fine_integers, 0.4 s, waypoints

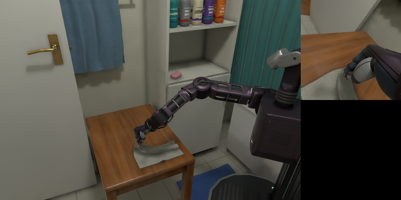R 621 89 590, 7 13 -99, 95 -30 3, 0, tips 14 29 104, 17 36 103, 4 40 106, -10 38 102, -24 40 92. Camera 239 829 1299, 34 -80 -49, -92 -38 -2
62128,8900,58968,-24769,-18173,-2037,0,1358,2889,10378,1698,3557,10308,403,3966,10592,-1041,3812,10212,-2358,4006,9189

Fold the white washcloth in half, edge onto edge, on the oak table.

60531,12347,55984,-25613,-16660,-2823,0,1370,3918,10048,1680,3186,10097,330,3597,10397,-1040,3880,10211,-2351,4002,9189
